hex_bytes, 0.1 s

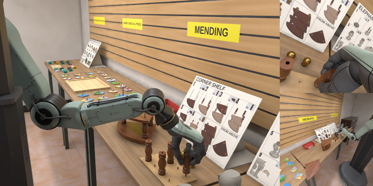R 162 502 849, 0 100 0, 99 0 13, 16, tips 20 39 148, 31 74 149, 8 74 148, -14 52 67. Base. Camera 576, 0 29 96, 100 0 0

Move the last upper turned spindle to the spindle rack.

80080080C800800800FE2800800800800800800800800800800800800800800800
